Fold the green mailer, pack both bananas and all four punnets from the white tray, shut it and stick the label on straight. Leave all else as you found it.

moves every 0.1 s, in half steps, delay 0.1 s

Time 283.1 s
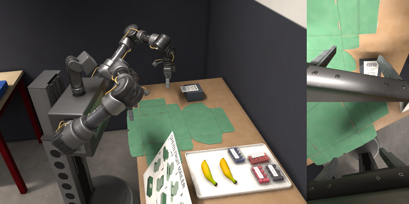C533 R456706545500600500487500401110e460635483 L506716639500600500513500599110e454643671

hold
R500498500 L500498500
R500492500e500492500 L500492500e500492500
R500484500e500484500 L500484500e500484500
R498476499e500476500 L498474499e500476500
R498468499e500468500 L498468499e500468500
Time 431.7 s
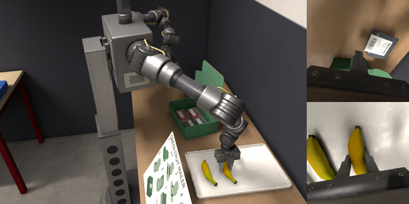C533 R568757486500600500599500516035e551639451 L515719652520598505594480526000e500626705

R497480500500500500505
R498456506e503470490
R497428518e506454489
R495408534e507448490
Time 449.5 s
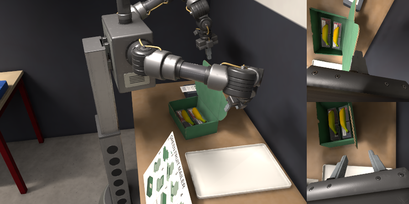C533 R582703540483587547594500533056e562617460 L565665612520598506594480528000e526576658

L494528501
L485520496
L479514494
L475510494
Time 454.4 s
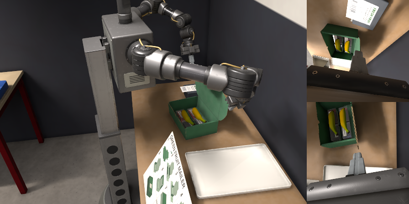C533 R581703540484587547595500532000e561617459 L547697653512588454597499523000e490608713

L507514498
hold
L497498498500500500500
hold
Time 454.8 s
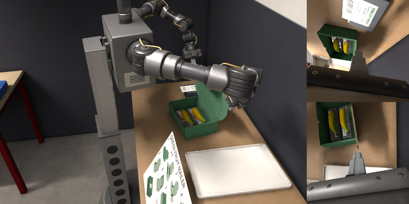C533 R581703540484587547595500532000e561617459 L550702653511587451597500523000e492611711

R500500500 L500500500
R501502506 L504504495
R500506517 L508510483
R498506523 L508510476500498500500
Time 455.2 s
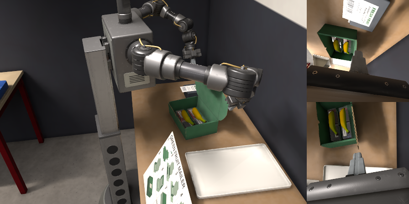C533 R581703541484587547595500532000e561617460 L550702653511587451597500523000e492611711

R498504523 L507506478
R494500518 L502500481
R489498512500498500500 L495498484
R482498511 L489498482
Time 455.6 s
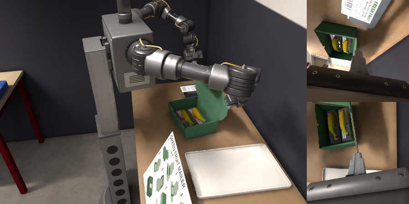C533 R581704545484587547595500532000e563618463 L551704649511587452597501524000e495613710

R476496512 L485496476
R469496512 L478496473
R462496511 L473496470
R456496515 L472496464
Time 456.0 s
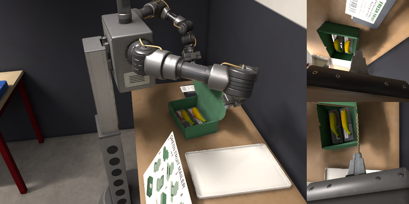C533 R577703545484587546595501532000e562618462 L547703647511587453597501524000e494613710

R453498520 L467496460
R454500525 L471498458e501502498
R459500532e506502512 L480500457e512500494
R465500536 L489500454e522502487
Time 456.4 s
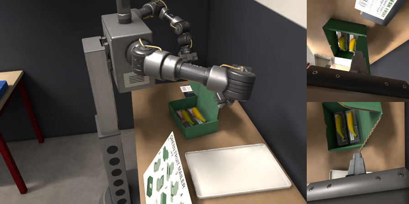C533 R566703548484587547594500533000e562619461 L541702638512587452597500523000e494613710

R474500541 L498500453e526504482
R492500521 L503500480
R517500480 L505500526
R544502451 L511502566
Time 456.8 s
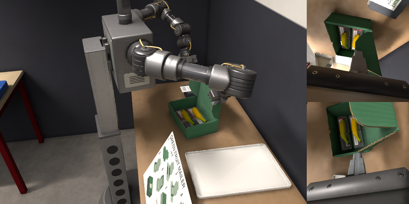C533 R563702554483587547594500533000e564620464 L540702631511587452597500523000e497614708

R565504446 L524504581
R578506469 L548506569
R586508505 L576508542e534496481
R572508524 L574508518
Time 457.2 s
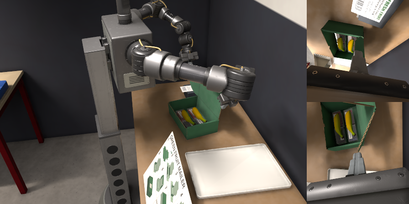C533 R575703545483586547594500533000e562619460 L545703645512587451597500523000e492613711

R540506517 L544504505
R509502504
hold
hold
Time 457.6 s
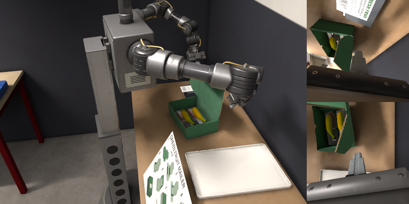C533 R585705548483586547594501533000e565619467 L556704648511587451597501523000e498613707

hold
hold
R504502501 L504504501
R502500501 L503504502
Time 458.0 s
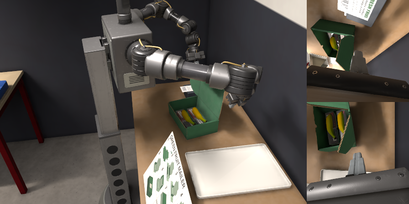C533 R584704548483587547594500533000e565619467 L555704648511587451597500523000e498613707

hold
hold
R500500500
hold
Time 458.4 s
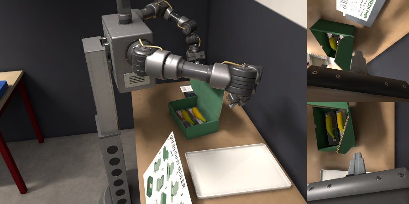C533 R584704548483587547594500533000e565619467 L555704648511587451597500523000e498613707

R501500506500500500540 L501500496500500500540
R499498532498498499540 L504496478498498499540
R495496556500496497540e520494547 L510492457498496499540
R477496560501496498539 L499496444500496500539
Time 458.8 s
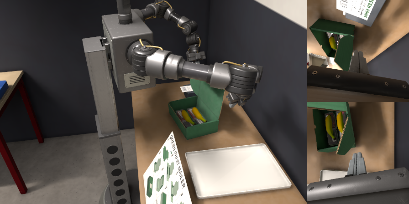C533 R584704552483587547594500534014e567619472 L556704645512586451597500524015e500614706

R460500550 L488500439
R456508542 L487506440
R468508539500500500500 L497508448
R480516530492504497500 L500514463507498500500
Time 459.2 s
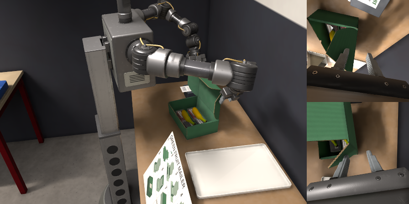C533 R578704561483587547594500535046e568620476 L555704635512587452597500526047e503615704

R489522522484506495500 L502522477515494504500
R490520517480508493500 L502520481519492504500
R489522512480508493500 L499520484521492506500
R480524503482506494500 L485522486519496504500
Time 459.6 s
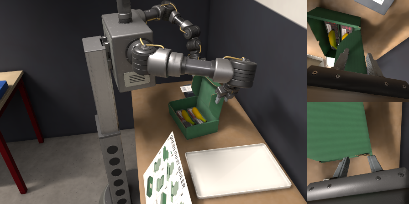C533 R575708566488592537595500532046e571620486 L554708629511592462596500529047e511615696

R472528497488502493500 L475526486516498502500e526500472
R468522493495500486500e500508503 L468522489512500494500
R469514492501500478500 L470512490509500482500
R469508492506502472500 L468510489509500472500
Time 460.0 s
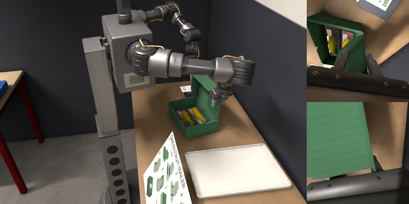C533 R570713565493595531595497531047e571622488 L550713626512595471595497530047e514615692

R468512493510500467500 L467512488510500467500
R468514493510500467500 L468512489510500467500
R470516493510500467500 L471514488510500467500
R472516494508500469500 L474516491510500470500
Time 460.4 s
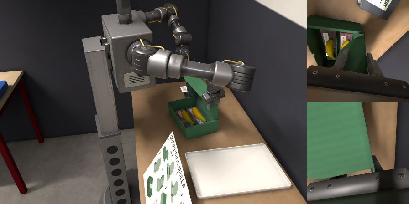C533 R563714563514592537592474529046e569626482 L544714624532592477592475529047e512620695

R472518494508500473500 L474518491510500473500
R472518494505500484500 L474518491506500482500
R473518492e492526497 L473518490
R473520492e496518502 L474520491
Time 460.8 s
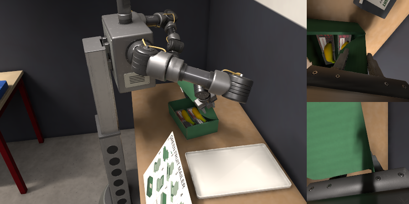C533 R557718561531585542586456527047e566636478 L538718622550585482585456527047e509632695

R476524492 L476522492
R478528493 L479526494
R480532493 L479530494
R488526496498500503500 L488524496e502512491
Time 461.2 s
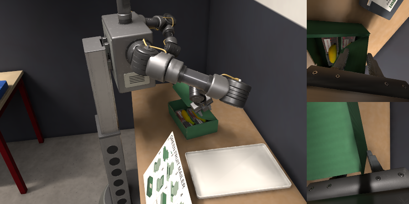C533 R553721560532584543585454527047e564641476 L533721621551584483585454527048e506638696

Le509498492
hold
R503508500
hold
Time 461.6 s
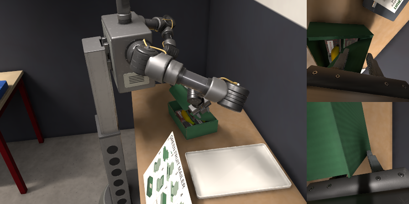C533 R551723560532585543585455527047e563643475 L532723620550585482585455527048e507638695

R500496490498500503540
R496478475498500503540
R491464466494502508540
R492460461484504515539 L502506501
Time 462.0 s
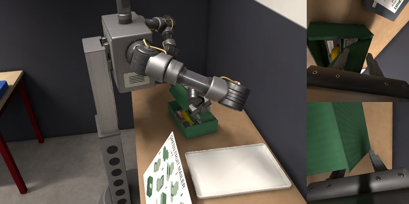C533 R551720556531586542586456527072e564638474 L532723621550585482585455527048e507638695

R494462461473504522500 L502506501500498503500
R494462461466506525500e536390582
R487452468465506526500e528386583
R480434477466506525500
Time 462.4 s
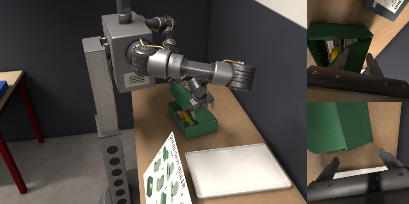C533 R549713550520594528591472531104e570622485 L532723621550585483585456528048e508637695

R474430498468504523500
R469442532473502520500
R468464563479502514500
R467484588486502509500
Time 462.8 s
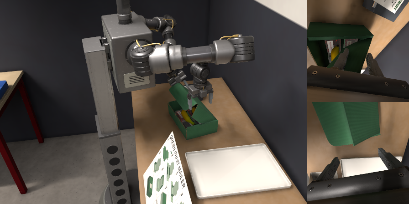C533 R543700550505600507595493532104e572602503 L532723621550585483585456528047e508638695

R470510593491500506500
R474540581495500504500e487534598
R482560557e489548572
R493564532
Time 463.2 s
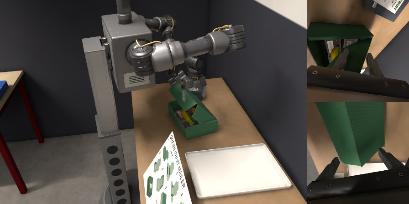C533 R536704569500600499595501531104e569606530 L532723621550585483585456528047e508637694

R502560517 L495496506
R507556508 L482478517
R509544502 L471460528497500508500
R503532500 L461456538494500521500
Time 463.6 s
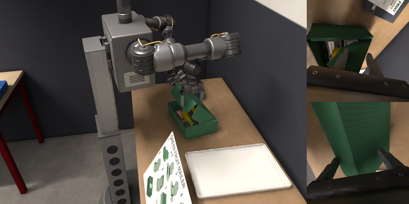C533 R536716573499600499595501531104e569615533 L529720623549586483586457528047e506633698

R501530498 L460464543492502524500
R501542498 L465478546492504517500
R501548498 L476496545493508500500
R502544501 L489514544496512482500
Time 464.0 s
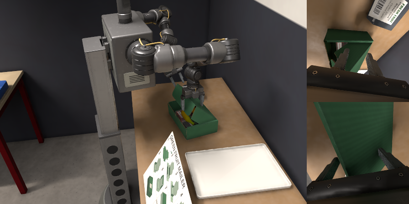C533 R537723573500600500595500531104e568622532 L522713631538590477591469528047e493626709

R500536500 L496526545497514470500
R497530500 L501530548499514464500
R496528499499500504500 L502530551499514462500
R492528497498500506500 L503528552500512460500
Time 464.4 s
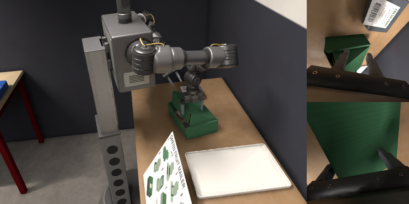C533 R536728573501600500595499531105e568626533 L521718639550582472587454521047e469636718

R488528496497500510500 L504528551500512460500
R484526495495500514500e498518499 L504528551499514462500
R482524494494500518500e500514497 L503528550499514462500
R485522494493498522500 L501528548499512462500e474520495
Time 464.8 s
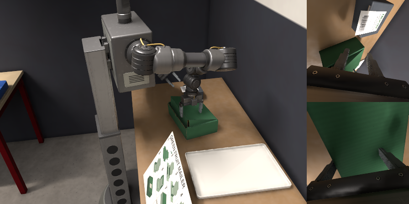C533 R535732572499600499595501531108e567629533 L521724649567566466573433513047e449642720

R486522495493498522500 L500522537498510469500
R488524496
R486524495495500514506 L500504503
R489514494
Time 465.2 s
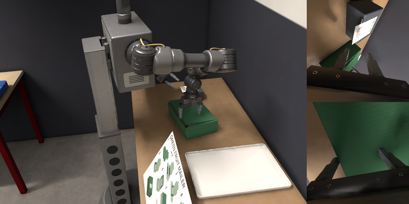C533 R532736572491600497595509531105e567632532 L521728657576551460558419509047e445645719

R488506493
hold
hold
hold
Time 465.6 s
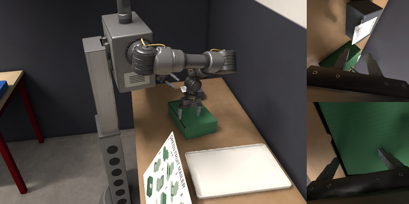C533 R532736572491600497595509531105e567632532 L521728657576551460558419509047e445645719

hold
hold
hold
hold
hold
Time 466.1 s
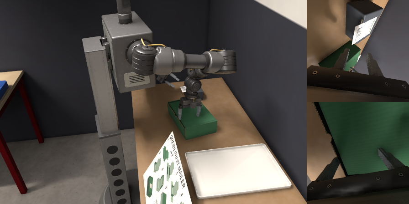C533 R532736572491600497595509531105e567632532 L521728657576551460558419509047e445645719

L498498499
L497498498
hold
hold
R494506495497500508500
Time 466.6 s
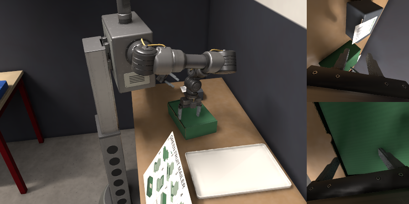C533 R532736572491600497595509531105e567632532 L520728656576551460558419509047e445645719

hold
R494498495499500504500 L506506499501500498478
R495476496501502496500 L518526503501502498500
R504454495503502490500 L529542504
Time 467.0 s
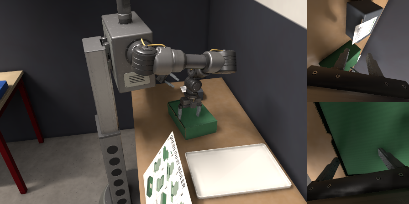C533 R531736571491600497595510531105e567632532 L521728656577551460558419509044e445646719

R520444493505502486500 L534542505500502500500
R539450484503502490500 L531534506
R556460479 L528524503
R566468475 L527518500
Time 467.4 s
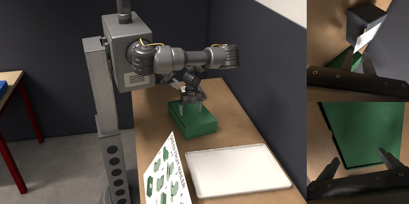C533 R537725569500600500596500530104e570622528 L528737658576550459558419508025e452652716

R572474471e514458448 L526518502
R570474470e511462448 L522514501
R569474472e508468449 L510500503
R557478478e506474462 L504488501
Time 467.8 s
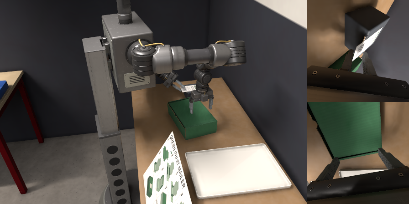C533 R551719563499600499596501529104e572614516 L532740658576550459558419508025e455654714

R532486487e504486481 L502482501
L502484501
hold
L500498500
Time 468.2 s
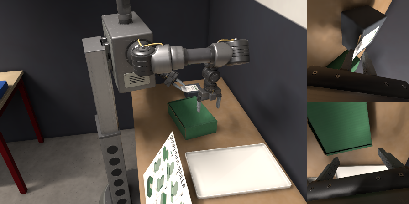C533 R557717561499600499596501530104e573613514 L533737658576551459558419508025e454652715

hold
hold
hold
hold
hold
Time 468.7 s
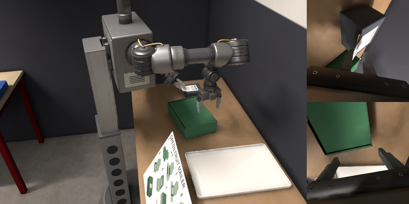C533 R557717561499600499596501529104e573613514 L533737658576551459558419508025e454652715

R497500500
hold
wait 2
R503498482500500500460 L500500500500500500476
R508498469500500500460 L500498500
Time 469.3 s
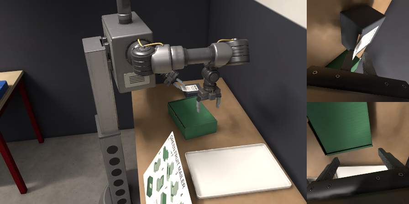C533 R557717561499600499596501530104e573613513 L533737658576551459558419508025e454652715

R506500475500500500460 L501488498
R503500490500500500460 L501474498
R500500497500500500460 L501446498
R500500500500500500460 L498426496e486450522
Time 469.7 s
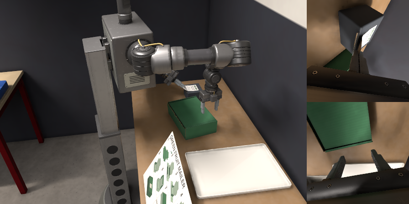C533 R558717557499600499596501530064e573612509 L533734658576551460558419508000e453651716

R500500500500500500460 L499412484
R500500500501500498460 L499414462
R500500500501500498460 L497438428500496500500
R498500499500500500465 L497462400500492500500
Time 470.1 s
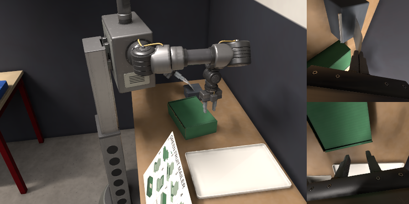C533 R558717557500600500596500530034e573612509 L533718655576551460558419508000e450641720

L495480384500490500500
L496490379500490500500e553594450
L495494376500492500500e553612430
L497492378500492500500e541626408
